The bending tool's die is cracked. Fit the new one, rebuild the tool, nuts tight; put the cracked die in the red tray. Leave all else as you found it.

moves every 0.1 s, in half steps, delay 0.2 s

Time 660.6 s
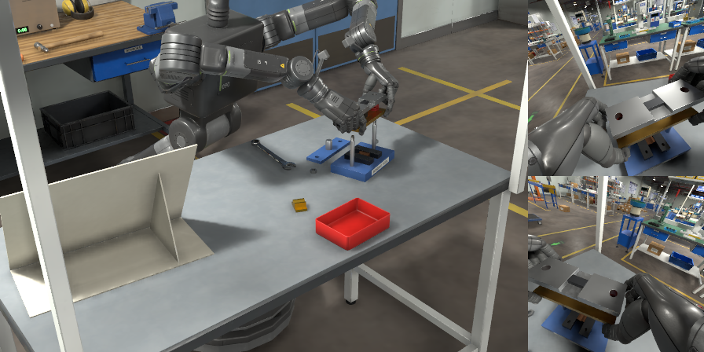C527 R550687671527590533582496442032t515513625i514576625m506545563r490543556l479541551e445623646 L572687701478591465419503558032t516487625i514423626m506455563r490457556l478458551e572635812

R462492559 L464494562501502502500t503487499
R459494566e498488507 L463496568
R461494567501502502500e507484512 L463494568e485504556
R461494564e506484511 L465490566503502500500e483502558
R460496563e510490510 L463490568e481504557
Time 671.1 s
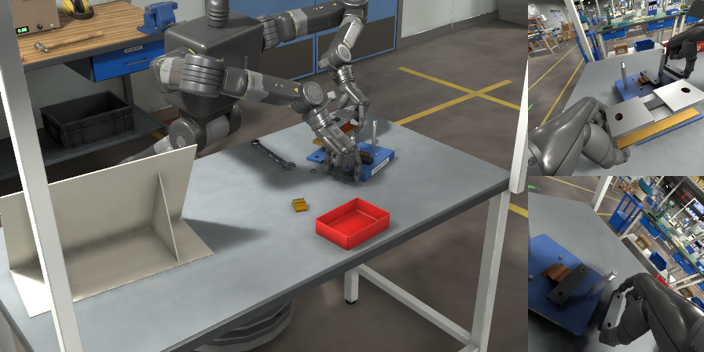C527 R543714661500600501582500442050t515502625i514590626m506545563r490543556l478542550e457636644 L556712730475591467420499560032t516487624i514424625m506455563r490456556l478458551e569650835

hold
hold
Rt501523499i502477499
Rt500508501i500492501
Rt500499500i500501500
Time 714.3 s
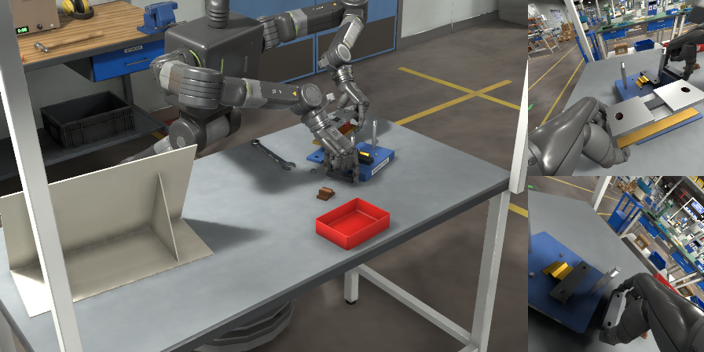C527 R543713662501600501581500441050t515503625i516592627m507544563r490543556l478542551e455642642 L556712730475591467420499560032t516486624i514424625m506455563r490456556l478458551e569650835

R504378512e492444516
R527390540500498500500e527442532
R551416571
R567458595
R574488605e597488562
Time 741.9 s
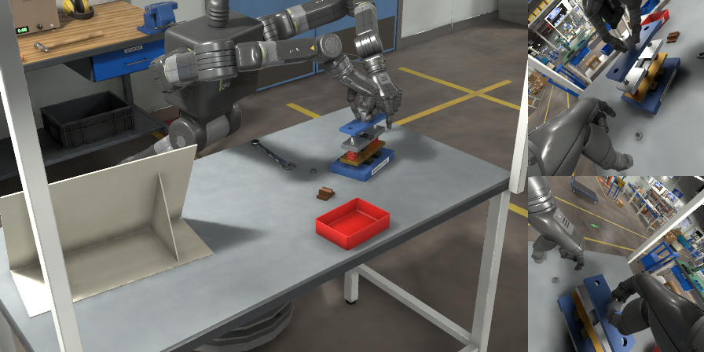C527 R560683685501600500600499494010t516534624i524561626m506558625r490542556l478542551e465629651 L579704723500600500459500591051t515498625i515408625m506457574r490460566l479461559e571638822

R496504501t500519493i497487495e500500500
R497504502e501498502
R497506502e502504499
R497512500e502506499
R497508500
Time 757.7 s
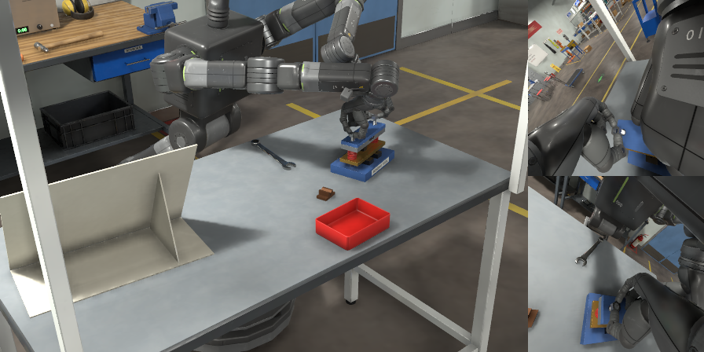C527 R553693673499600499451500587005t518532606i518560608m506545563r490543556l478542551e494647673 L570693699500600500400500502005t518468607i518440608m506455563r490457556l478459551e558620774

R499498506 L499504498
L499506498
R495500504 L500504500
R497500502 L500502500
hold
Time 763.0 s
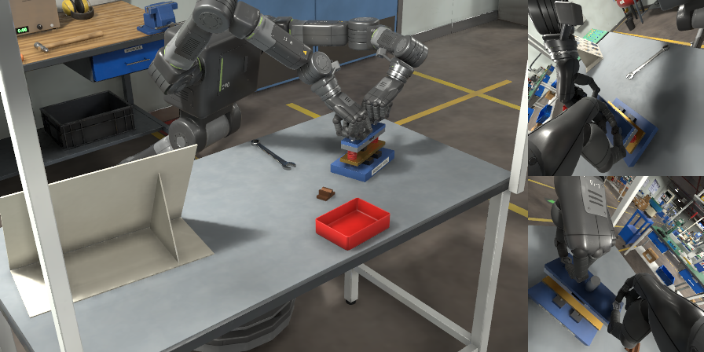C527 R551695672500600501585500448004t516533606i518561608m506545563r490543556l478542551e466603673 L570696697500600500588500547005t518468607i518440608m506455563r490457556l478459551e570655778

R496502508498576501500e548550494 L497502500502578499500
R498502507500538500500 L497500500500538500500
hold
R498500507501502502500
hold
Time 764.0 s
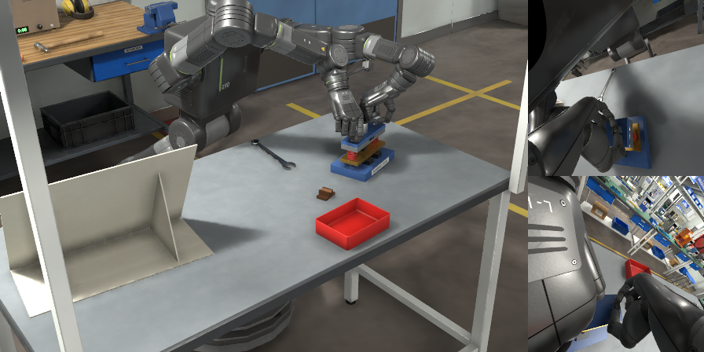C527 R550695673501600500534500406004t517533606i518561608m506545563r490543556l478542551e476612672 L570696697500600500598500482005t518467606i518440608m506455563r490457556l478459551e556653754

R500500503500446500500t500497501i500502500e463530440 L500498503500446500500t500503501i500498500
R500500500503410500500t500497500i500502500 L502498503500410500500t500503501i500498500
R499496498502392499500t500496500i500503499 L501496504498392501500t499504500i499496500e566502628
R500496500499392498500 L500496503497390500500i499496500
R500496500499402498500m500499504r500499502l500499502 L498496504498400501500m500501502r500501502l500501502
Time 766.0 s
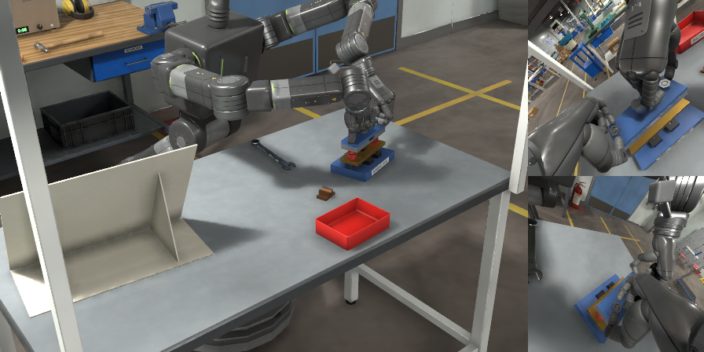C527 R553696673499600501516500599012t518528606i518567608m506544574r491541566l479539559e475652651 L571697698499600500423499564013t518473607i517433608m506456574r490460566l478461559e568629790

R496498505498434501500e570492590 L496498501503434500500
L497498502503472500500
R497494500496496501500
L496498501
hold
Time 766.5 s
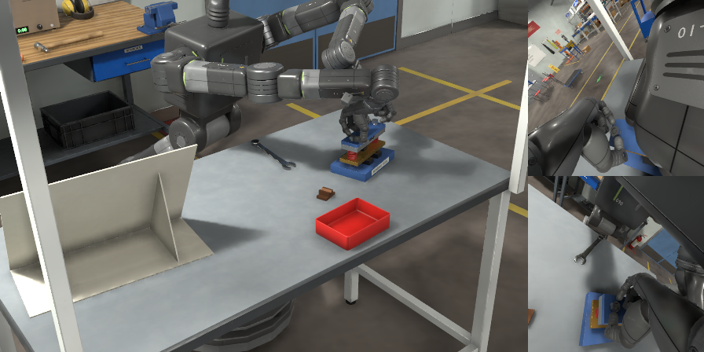C527 R553696674500600501451499587012t518528606i518567608m506544574r491541566l479539559e494651672 L571696699500600500400500502013t518473607i517433608m506456574r490460566l478461559e562627774

hold
R496500501 L498500501
R493500498
hold
hold
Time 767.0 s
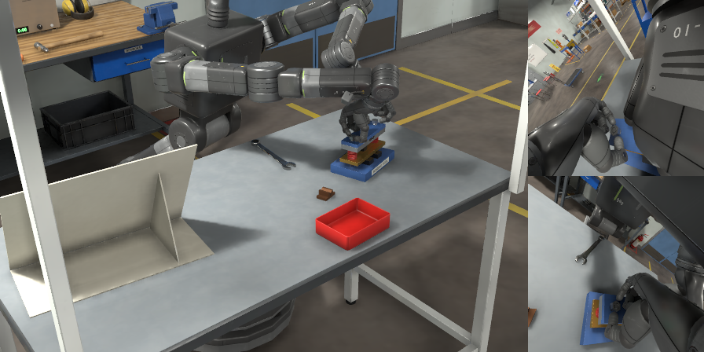C527 R553696674499600500451500587012t518528606i518567608m506544574r491541566l479539559e495651672 L570697699500600500400500502013t518473607i517433608m506456574r490460566l478461559e562627774

L500498503
hold
hold
Rt500505500i500495500 Lt500495500i501505500
hold
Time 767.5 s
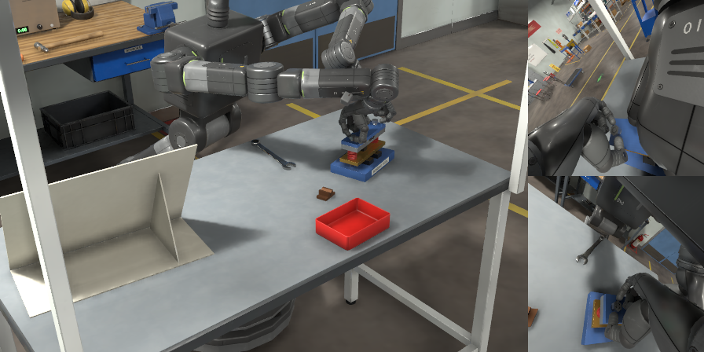C527 R553696673499600500451500587012t518528606i518567608m506544574r491541566l479539559e494651672 L571697699500600500400500502013t518473607i517433608m506456574r490460566l478461559e562627774

Ri501495500 Li501505500
Ri501495500 L497498502t500498500i500505500
Rt500499499i500498499 Lt500500499i500502499
Rt501506496i501493496m500500497r500500498l500501498 Lt500494496i501508495m500500498r500500498l501500498
Rt501512493i502488492r500500497 Lt501488493i502512492m500500497r500500497
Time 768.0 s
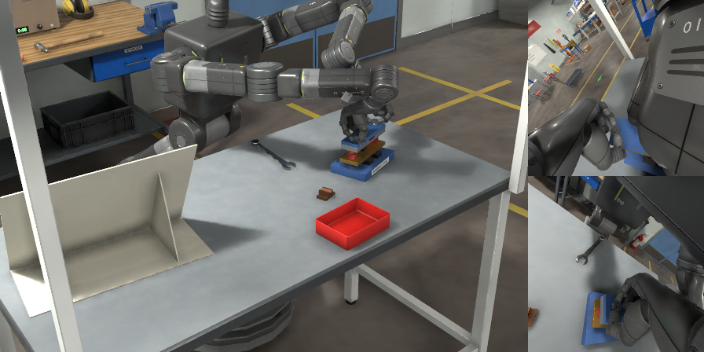C527 R553696673499600500451500587005t518532607i518561608m506544574r491541566l479539559e494651672 L570697699500600500400500502006t518468607i518439608m506456574r490460566l478461559e562627774

Rt501512494i503487493m500500497l501500497 Li502512493m500500497r500500497l501500497
Rt501512495i503486494m500500497r499500497l501500498 Lt501488495i502513494m500500497r500500497
Ri502487494m500500497r499500497l501500498 Lm500500497r500500497l500500498
R494498499500522500500t502511495m500500497r500500497l500500498 L498496501500522500500t501489496i502512495m500500497r500500497l500500498
R496500498499562498500t503510495i499489494m500500497r500500497l500500498 L500496500500562500500t501490495i502511495m500500497r500500497l500500498
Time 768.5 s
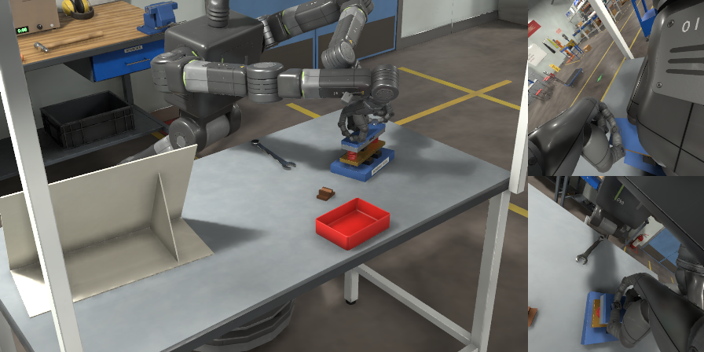C527 R553696673499600500451500587002t517534605i523559607m506544570r490540562l479540556e494651671 L570697699500600500400500502003t518467606i518441607m506456570r490460562l479461556e562628775

R496498498499594498500t502508496i501491495m500500497l500500498e410496397 L500498500500594500500t501492496i502510495m500500497r500499497l500499498e533510580
R498498497500612500500i501491496m500500497r500501497l500501498 L500498500500612500500t501493496i502509495m500500497l500499498
R496498498502614499500t502507497i501492496m500500497l500501498e395488414 L500498500500614500500t500493497m500500497l500499498e529526588
R496498498502606499500m500501498 L500498500498606501500t500494497i502508496m500499498r499499499l500499498
R495498496502594499500t501506497i501492496r500501499l500501499e419472456 L497498500497594500500i501508496e517524550
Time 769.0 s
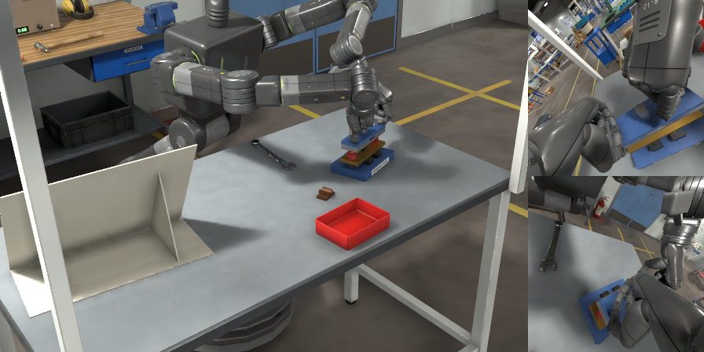C527 R553696672498600499514502599003t518534606i518560607m506544565r490541558l479540552e479650655 L571697699500600501422499563004t518467606i518440608m506456565r491459558l479460553e567629788

R496498498502588499500m500501499 L497498500497588500500m500499499r500499499l500499499
R494498499500586497500r499501499 L497498500497586500500r500499499
R494500499500584497500r499501499e456436495 L497498500498582501500e520582507
R494498499500580497500 L498498501498580501500e518594491
R494498499499576498500 L498498501498576501500
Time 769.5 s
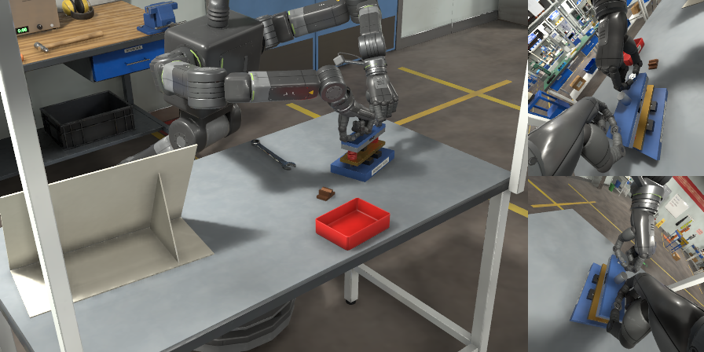C527 R552696672499600500581501559004t518534606i518560607m506545563r490542556l478541551e459643643 L571697698501600500491500600004t518467606i518440608m506455563r490458556l478458551e572637800

R494498499500572500500e504412539 L498498501500572500500
R494498499500572500500 L496498501500572500500
R493500500500574500500e524424555 L496498501500572500500
R493500500497574500500e525462536 L496498501500572500500
R493500500497576500500e526498515 L497498500500576500500
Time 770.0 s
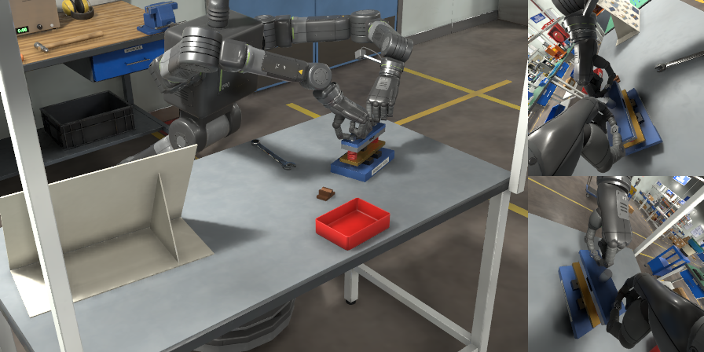C527 R551696672499600501600501498004t518534606i518560607m506545563r490543556l478541551e456621650 L571697697500600500553500585004t518467606i518440608m506455563r490458556l478458551e574653794

R493500500497592500500e543520510 L497498500499592498500
R494498502500608500500 L496498501500606497500
R495498504500610500500 L496498501500608497500
R495500504497602500500e574508552 L496500501502602499500e420482367
R495498504497574500500e556522531 L497498502502574499500
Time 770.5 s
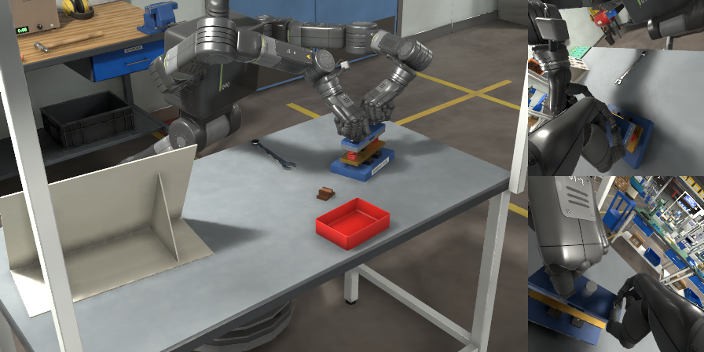C527 R551696672500600502569501428004t519534606i518560607m506545563r490543556l478541551e465618657 L570697697500600500597500523004t518467606i518440608m506455563r490458556l478458551e568656773

R497498502498534501500 L498496501502534499500
hold
hold
R497498502500496500500t500506498 L498498504500496497500t499495498r500499500
R497498500500492500500t500503499i501496498 L498498504500492497500t500498499i501504498
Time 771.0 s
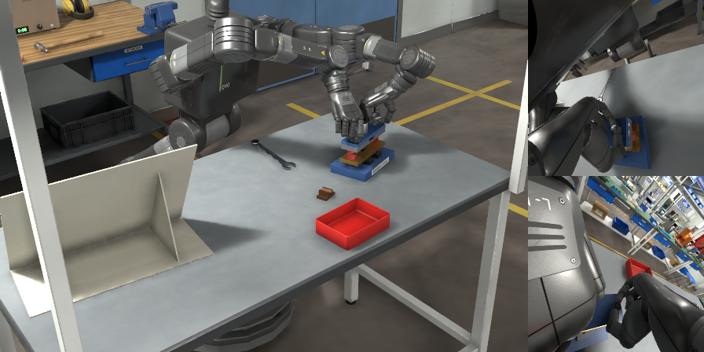C527 R550696673501600500533500406004t519533606i518560607m506545563r490543556l478541551e476620664 L570697697499600500598501481004t518467606i518440608m506455563r490458556l478458551e556653754

R497498500500486500500t500499500i500500501 L500498503499488498500t500501500i500499500r500501500
R497498500500478500500i500501500 L498498501500480500500r500501500
R497500500500446500500t500498500i500502500 L500498500500446500500t501502500i500499500e540502560
R499500498500410500500t500498499i500502499e439508449 L501498502500410500500t501503501i500498500
R500498500500390500500t499496501i499504499 L502498506500390500500t500504500i500496500
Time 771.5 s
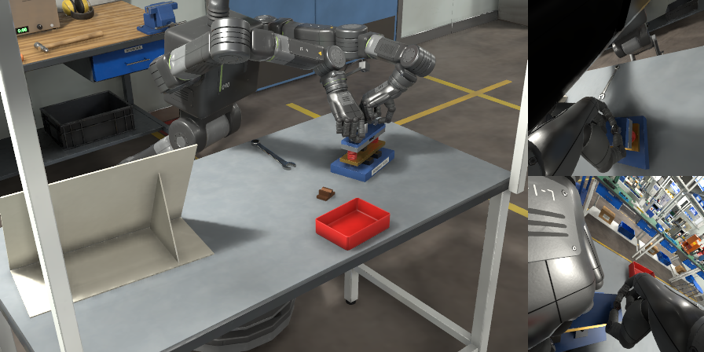C527 R550696673501600501545500411006t519532606i518562608m506545563r490543556l478541551e474620662 L570697697500600500600500493006t518468606i518438608m506455563r490458556l478458551e559654757

R502496499499388498500t499496501 L502498506500388500500t499504500i499495499m500501505r500500503l500502504e552500626
R502496499500398497500t500498500i500503500 L501498504497400500500t499502500m500501506r500501504l500501503
R502496499500410497500t500499499i500501500m500499503r500499502l500499501 L498496504497410500500i499499500m500500506r500501507l501502505
R502498499500416497500m500498507r500499504l500499503 L497496502497418500500m500500506l500500503e513476573
R500498500500420497500t499500500m500498507r501497505 L498496501498422501500m500501505r500501504l500500503e504458555
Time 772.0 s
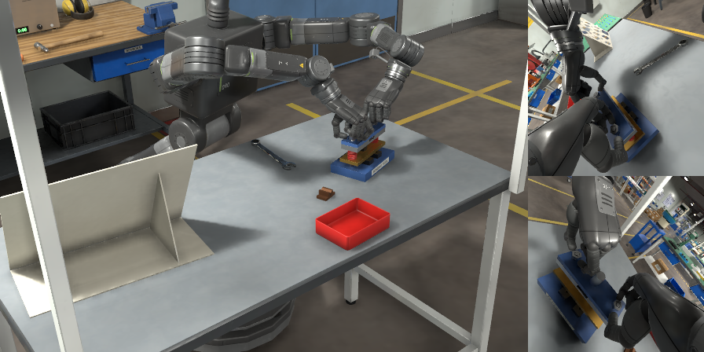C527 R551696672499600501597501478013t518527606i518567607m506545563r490542556l478541551e458626649 L571697697501600501568499573014t518473606i517433607m506456568r490459560l478459554e572653785

R500498497502422499500i500500501m500500506r500499506l501499505 L500496503498422501500r500500502l500500502e497442542
R500496500500422500500t499500501m500501505 L498496504498422501500m500500502r500500502
R500498503500422500500r500501503l500500503 L498498504497422500500l500500501
R501498504500420500500r500500502l500500502 L498498504500422500500
R501498502502418499500r500500502 L498496504500420500500l501500501
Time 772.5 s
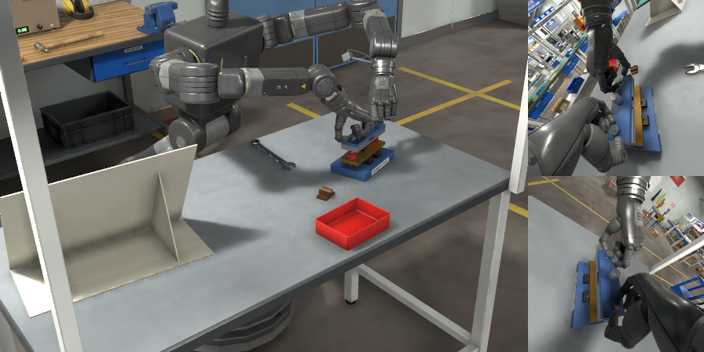C527 R552696671499600500589501545013t517527606i517567608m506544573r490540564l478540557e455640643 L571697698500600500506500600013t518473607i517433608m506457574r490460566l478460558e573642799

R500498503502416499500 L497498502500416500500l501501501e489472476
R500498503499414498500l501500501 L497498502500412500500e500506467
R501498504499406498500e589516551 L496498501500404500500
R501498504498396501500 L498498501500394500500
R499496506500390500500 L496494501499390498500
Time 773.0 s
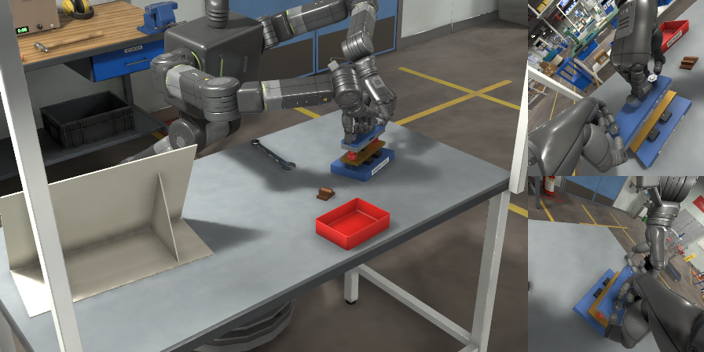C527 R552696672499600500537500593013t517527607i518567608m506544574r490540566l479540559e467652646 L571697699500600500439499579013t518473607i517433608m506457574r490460566l479461559e570633796

R496500505498392501500 L495498504500392500500
R496500505498408501500e593490613 L494498502502408499500
R496498505498444501500 L496500501503444500500
hold
hold
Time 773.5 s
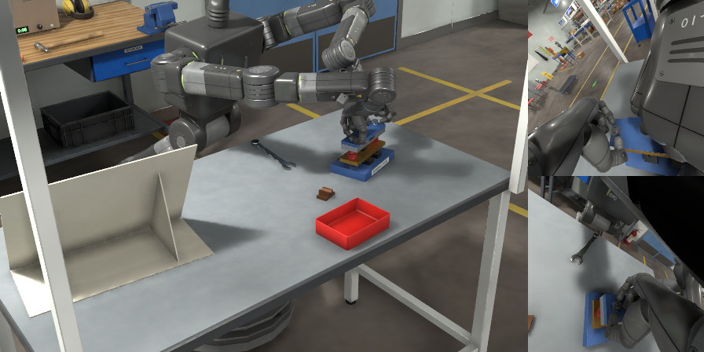C527 R553696673499600501454499589013t517527607i518567608m506544574r490540566l479540559e492653668 L571697699500600499400500506013t518473607i517433608m506456574r490460566l479461559e565630778

hold
R497496500497500500500
hold
Rt500504500i500496500 Lt500496500i501504500
R497498502t500505500i500495500 L498496504t500495500i501505500
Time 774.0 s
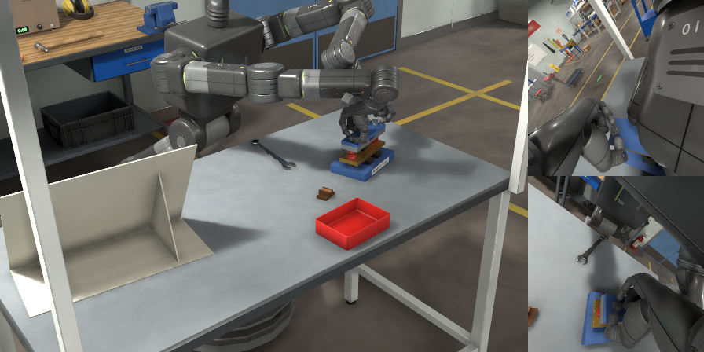C527 R553696673499600500450500587013t517527607i518567608m506544574r490540566l479540559e495652672 L570697699500600500400500502013t518473607i517433608m506456574r490460566l479461559e563630775

Ri500495500 Li501505500
Ri501495500 Li500505500
R498498501499512498500t500502500i500500499 L498498501500512500500t500498500i499500500
R497498500499548498500t501501498i501496497e457494440 L498498501500546500500t500502499i500501499
R496498498500584500500t501507496i502490495m500500498r500500497l500500498 L498498501500582500500t500496497i501507496m500500498r500500498l500500499
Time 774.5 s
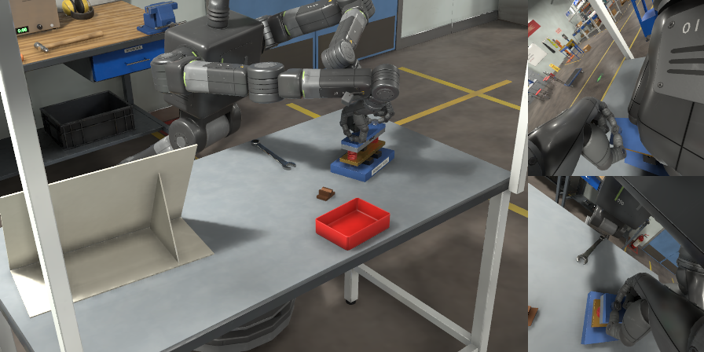C527 R553696673499600499451500587006t517532607i518562609m506544574r490540566l479540559e495652672 L570697699500600500400500502006t518468607i518438608m506456574r490460566l479461559e564630775

R495496496500606500500t501512493i503485492m500500497e397488397 L500498500500604500500t501490494i503513493m500500497r500500497l500500497e532516589
R498496497502614499500m500500497r500500497l500500497 L499498498498614501500t501487493i503515492m500500497l501500497
R495496496503610498500t502512495i502487494m500500497r500500497 L497496500497610500500t501489495i502513493m500500497r500500497e523524578
R495494496503600498500t502511495m500500497r500500497l501501498 L496496498497598500500t501489495i501514493m500500497r500500497l501499498e515518556
R493494498500590497500t502510496i500489495m500500497r500500497l501501498e428468464 L496494498497588500500t501490496i502513495m500500497l500500498
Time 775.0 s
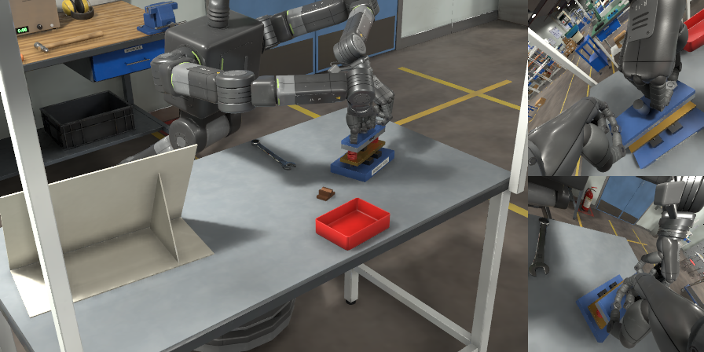C527 R553696672498600499526502597003t517533605i520559607m506544571r490540563l479540556e476649652 L571697699500600501430499572003t518466605i519440607m506456571r490460563l479461557e570633791

R494498499500584497500t503509496i498490495m500500497r500500497l500501498 L496496498498584501500t501491496i502512495m500500497r500500497l500500498
R494496499500582497500t503507496i498491495m500500497l500500498e453448491 L496496501498582501500t501492496i502511494m500500497l500500498
R494498499502580499500t502506497i499493497m500500497r500501497l500500498e468428507 L496496501498580501500i502510495m500500497r500499497l500499498e511548494
R494498499500576500500t501505498i500494498m500500497l500501498 L496496501498576501500t501494497i502509496m500500497l500499498
R494498499499574498500t501505498m500501498e503404540 L496496501500576500500t501495497i502508496m500499498
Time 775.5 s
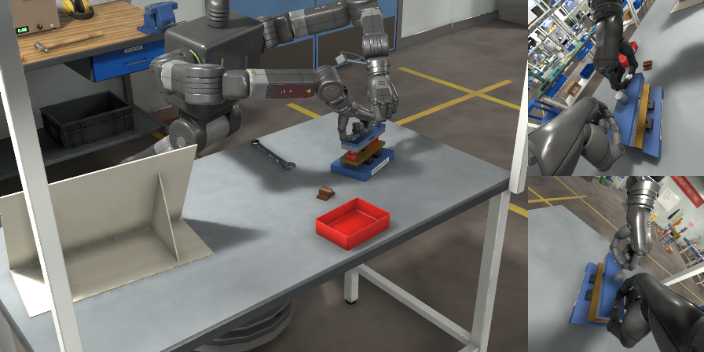C527 R552696672499600501585500552001t518535605i519558607m507544566r490540559l479541553e458640643 L571697698501600500498500600001t518465606i518441607m507456566r491460559l479460553e573640800

R496498501497574500500t501504498i501494498r500501499l500501499 L496498501501576502500t501495497m500499498r499499499l500499499
R496498501498574501500i501494498 L494498502501574502500i501508496m500499499r499499499
R496500501500574500500t500504498r500502499e533432563 L494498502500574503500t501496498i501508497l500499499
R496500501500574500500t500504498i501494497e530466543 L494498502501574502500r500499499
R494500502498586501500e537504520 L494500502500586500500i501508496e475510411
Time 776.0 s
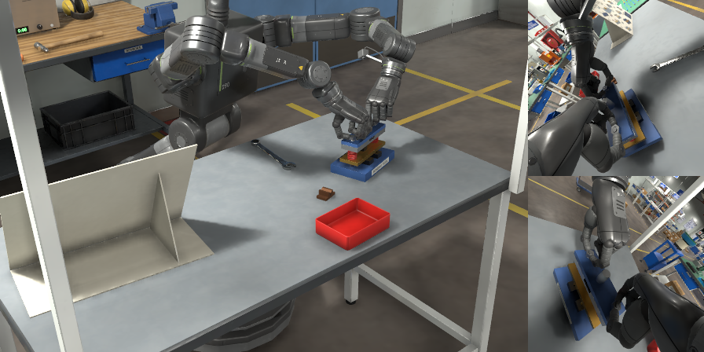C527 R551696672500600501600501490004t518533606i518560609m506545563r490542556l478542551e458617654 L571697697501600500559500581004t518466606i519440608m507455563r490458557l478459551e574651792

R494500502498604501500e552534506 L494500502502602499500r500499499
R497500502497614500500t501505498i501493497e568534521 L494498502502614499500
R498500504499616498500t501506497i502492496e578540531 L494500502503616500500
R496500505497588500500e562540523 L495498504501586502500t501494497
R498500504498546501500 L495498504500544500500i502508496
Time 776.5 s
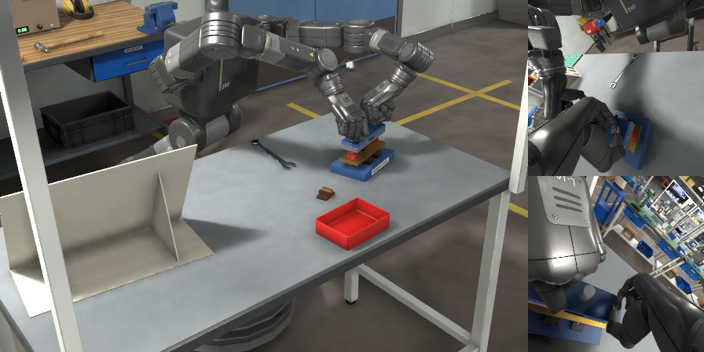C527 R551696672501600501560500420004t518533607i518559608m506545563r490543556l478542551e468616661 L570697697501600499599500510005t518467606i518440608m507455563r490457556l478458551e566653769

Lt500493497
R498498504t501507497 Li501508496
L498498504
Rt501505498i501494498 Lt501495498i501506497
R498498501501496502500t500501499i500498499 L497498502500496500500t501499499i501502499
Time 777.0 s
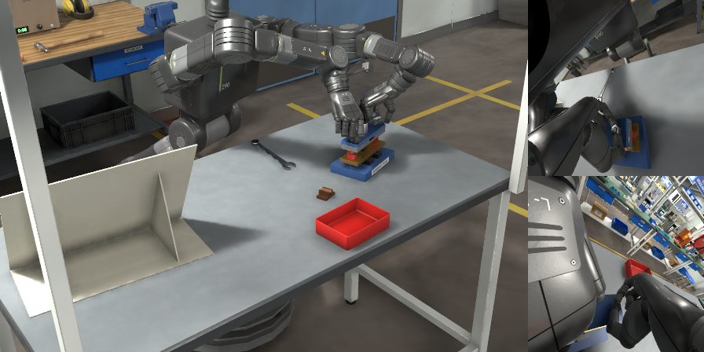C527 R550696673501600500533499406004t518533606i519559608m506545563r490543556l478542551e476621664 L570697697500600500598500481004t517467606i518441608m507455563r490457556l478458551e557653755

R498500501500492500500t500499500i500501500 L497498502500492500500t500501500i501500500
R498500501500488500500t500498500 L500498503500488500500t500502500i500499500
R498498501500476500500t500497501i500501500 L500498503500476500500t500502500i500498500
R498498501500442500500t500497501i500502500 L501498502500442500500t500503500i500498500
R500498500500408500500t499496500i499506500m500499502r500499502l500499501e435512444 L501498502499408498500t500505501i500494500m500501502r500501502l500501501e565506609
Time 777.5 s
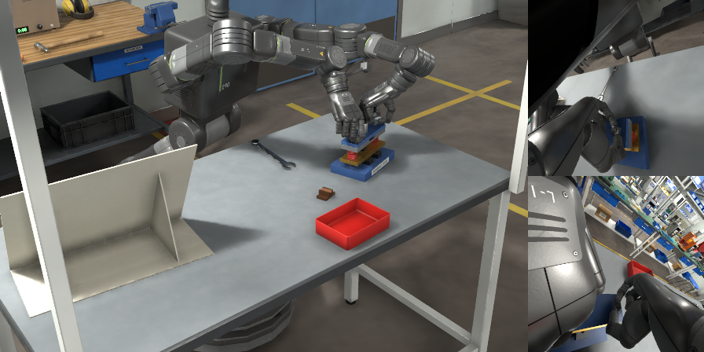C527 R550696673501600500539500408007t518531606i519561608m506545563r490543556l478542551e475621663 L570697697500600500599500487007t517469606i519439608m507455563r490457556l478458551e558653756

R499498498500392500500i499506499m500499506r500498504l500498503 L501498504499392498500t500503500i499495500m500501506r500501504l500501504
R499496498500392500500i498505499r500497505l501498506 L501496504498390501500i499497499r500503504l500501503e549496625
R499498498502402499500i499501500m500500506r500499506l500500504e446534455 L500496503497400502500m500500506r500501506l501501505
R500496497502412499500t500501500i499499500m500500505l500500503 L500496503497410502500m500500506r500500504l500500503
R502496499502418499500i500498500m500500504r500500504l500500502 L498496501497418500500r500500504l500500503
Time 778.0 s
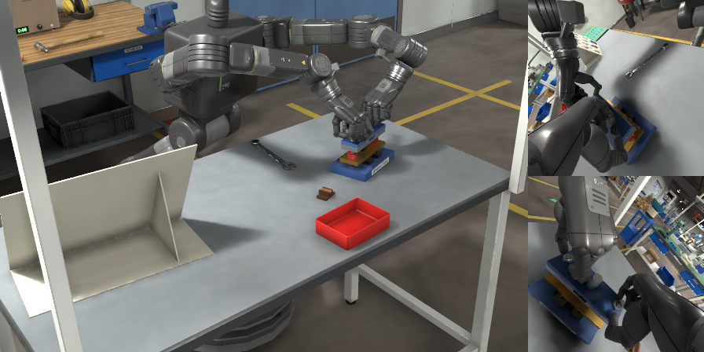C527 R551696672499600500593501464014t517527607i517568607m506544569r490540561l479540556e461625651 L571697697501600501578499562014t518473607i518433608m507456568r490460560l478460554e571653781

R503498500502420499500i500499500m500500503 L500498503497420500500r500500502e504456555
R503498500500422497500e499574476 L498498501498422501500r500500502l500500501
R500496500500420497500l500499501 L498498504498420501500l500500501
R498498501500420500500 L498498504500420500500r500500501
R501498502500420500500 L498496504500420500500
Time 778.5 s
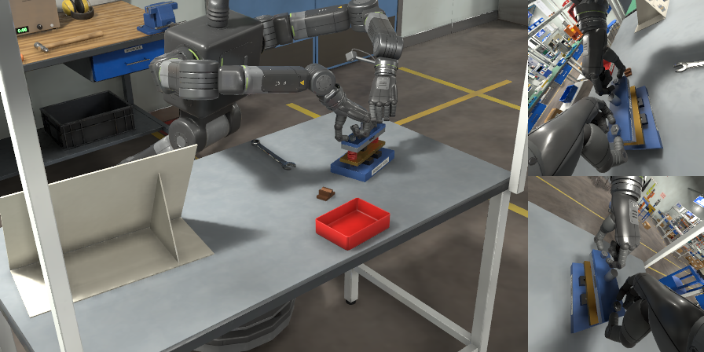C527 R552696672499600501594500534012t517528607i517567608m507544574r490540565l478540558e455638643 L571697698500600500518500598014t518473607i518433607m507456574r490460565l478460558e574644798

R501500504500418500500l501500501e553542517 L497496502500418500500l501501501
R500500503500414500500 L495498504500416500500e490476477
R501498504500412500500 L498496504500412500500e500510467
R501500504498404501500 L498498504500402500500
R501498504497394500500e603508577 L498498501500394500500
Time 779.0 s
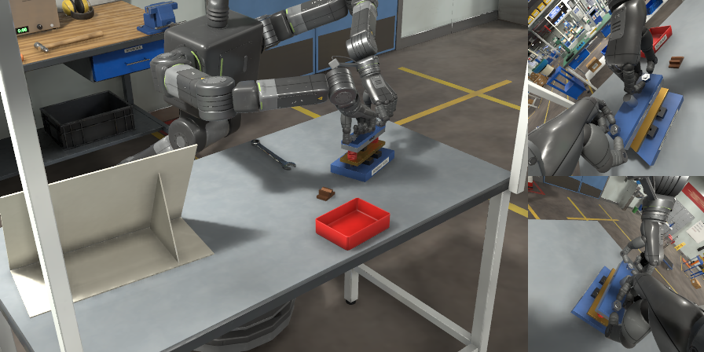C527 R552696672499600501548500587012t517528607i517567608m507544574r490540566l479539560e464650645 L571697699500600501449499586014t518473606i518433607m507456574r490460566l479461559e570631798

R498496504499394498500 L496496501499394498500
R498496504498402501500 L494496502500402497500
R495500504497416502500e589490608 L494498502502416499500
R496498505497448502500 L496498501501448502500
R497494500 L497498502501478502500
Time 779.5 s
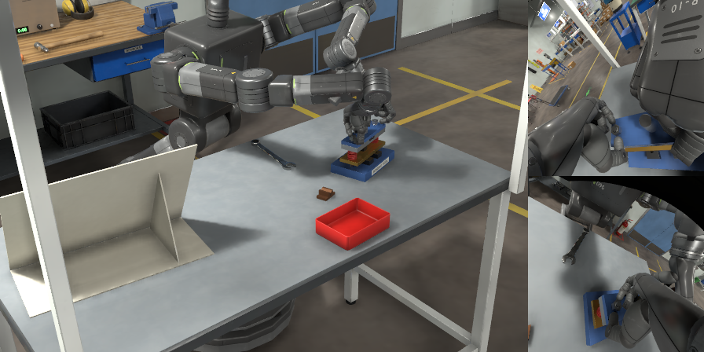C527 R553696673500600501465499594012t517528607i517567608m507544574r490540566l479539560e488653663 L570697699500600499402501518014t518473606i518433607m507456574r490460566l479461559e566629781

hold
R496498501497500500500
hold
hold
Lt500499500
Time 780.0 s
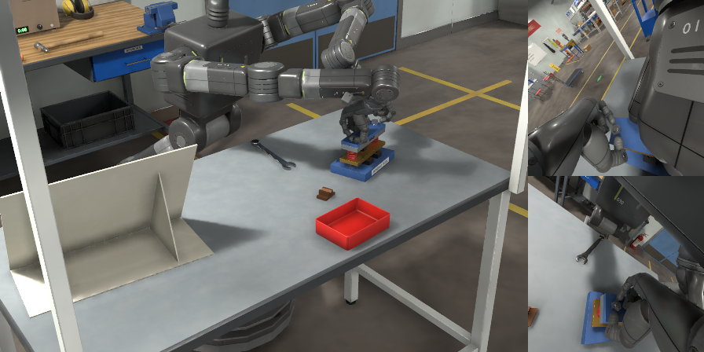C527 R553696673499600499451500587012t517528607i517567608m507544574r490540566l479539560e495652672 L570697699500600500400500502014t518473606i518433607m507456574r490460566l479461559e563630775

Rt500505500i500495500 L500500500t500495500i500505500
R496498501
Ri501495500 L499500498i500505500
R496500501500506500500i501495500 L499498498500506500500t500498500i501505500
R496500501500542500500i500500499 L500498500500542500500t500502499i500501499
R496500498500580500500t500500498i500497498l500500499e423500405 L500500500500580500500t501496497i501505497m500500498r500500498l500500499e528506567
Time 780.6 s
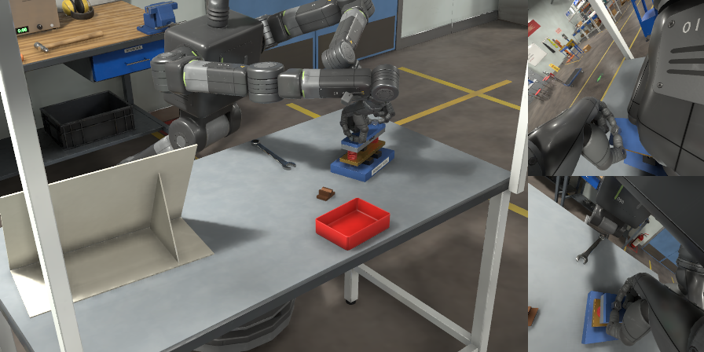C527 R553696673499600499451500587005t517532607i518562608m507544574r490540566l479539560e495652672 L570697699500600500400500502007t517469607i518438608m507456574r490460566l479461559e563630775

R495498496500606497500t501507496i501492496m500500497r500500498l500500498 L500500500500606500500t501489494i502510494m500500497r500500497l500500497
R496496498500614497500t502512493i503486493r500500497l500500497e388488401 L500496500500614500500t501486493i502513493m500500497r500500497l501500497
R498496497502610499500t502512494m500500497 L502496499497608500500t501489495i502512494m500500497r500500497e526528578
R496496498503600498500t502513494i502487494m500500497r500500497l501500497 L500496500497598500500t501487495i503513494m500500497r500500497l501499498e516520558
R496494498502592496500t502512495m500500497r500500497 L500496500497590500500t501488495m500500497r500500497l500500498
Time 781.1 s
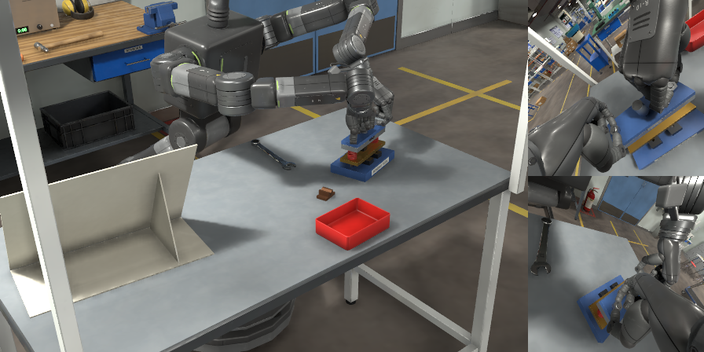C527 R553697672498600498524502597003t517533605i519560607m507544572r491540563l479539557e476651652 L571698698500600501429499571003t518467605i518441606m507456571r490460563l479461557e569633790

R494496499500588497500t502511495i500488495m500500497l501501498 L499496498498586501500t501489495i501512495m500500497r500500497l500500498
R496496498502584499500i501490496m500500497r499500497l500500498e453444491 L499496498498582501500m500500497r500499497l500500498
R496496498502582499500t502507496i502491496m500500497l500500498e466422505 L499496498500580500500t503493497i497508496m500500497l500499498e514568495
R496498498500578497500t502506497i502492497m500500497r500501497l500500498 L500498500499578498500t502493497i499508497m500500497r500499498l500499498
R496500498499574498500t501506497i501493496m500500497r500501498l500501498 L498500501500576500500t501494497i500507497m500499498
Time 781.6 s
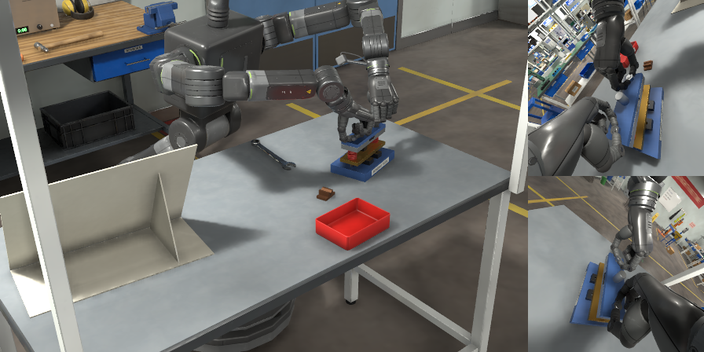C527 R552696672499600500585501553001t517535606i518559608m507544567r490540559l479540554e458642643 L571697698500600500498500600002t517466606i520442607m507456566r490459558l479460553e573641800

R494500499500572500500t501505498i501493497m500501498e508412544 L498500501500572500500t500495497i500506497r499499499l500499499
R494500499500572500500i501493497m500501498r500501499l500501499e519422548 L497500500500572500500t500496498m500499499l500499499
R494500499498572501500l500501499e521456534 L497500500500572500500i501506497r500499499
R494500502498572501500r500502499e526492518 L497500500500572500500r500499499
R494500502500584500500e537518510 L497500500502584499500t500495497i501507496
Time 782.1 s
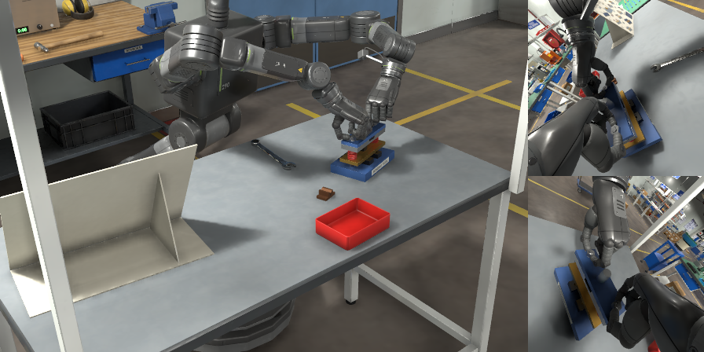C527 R551696672500600501600500491004t518533606i519560608m507545563r490541556l479541551e457621651 L571697697500600500558500581005t519467607i518440608m507455563r490458556l478459551e574653792

R494500502499602498500 L497500500500602497500t500494497i501508496
R494500502497612500500i501492496 L496500501499612498500
R495498504498612501500t500506497 L497500502500612500500t500493497i502509496
R495498504498592501500i501492496e567520539 L497498502502590499500e423478381
R497498502498550501500t500507497 L497498502503548498500
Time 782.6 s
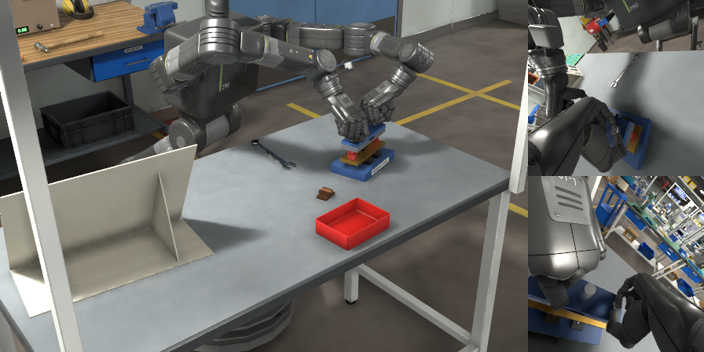C527 R550696672501600501561500421004t518533606i519560608m507545562r490543556l478541551e467619658 L570697697500600499599501512005t519467606i518440608m507455562r490457556l478458551e567656769

R497498502
R497498502 L500498503
hold
hold
R497498502500494500500t500506497i501493497 L500498503500496497500t500495498i501507497
